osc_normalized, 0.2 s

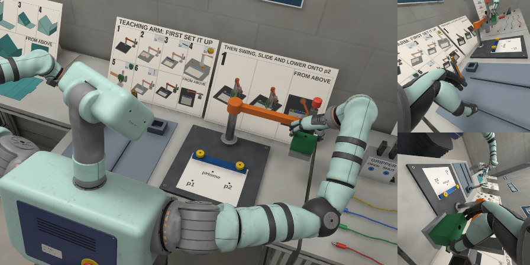R 540 -430 1019, 36 0 -93, -4 100 -2, 67, tips 12 0 105, 18 81 106, 4 77 106. L 466 277 946, -26 -33 -91, -78 62 0, 44, tips 13 -11 104, 18 -68 106, 3 -68 105. Base. Camera -292 -337 1753, 69 20 -70, 34 -94 6

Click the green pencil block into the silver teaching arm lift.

[0.000, 0.000, 0.003, 0.000, 0.000, 0.000, -0.76, 0.003, -0.020, 0.000, 0.000, 0.021, -0.006, -0.001, 0.024, 0.000, 0.000, 0.000, 0.000, 0.000, 0.000, 0.000, -0.10, 0.000, 0.000, 0.000, 0.000, 0.000, 0.000, 0.000, 0.000, 0.000, 0.000, 0.000, 0.000]
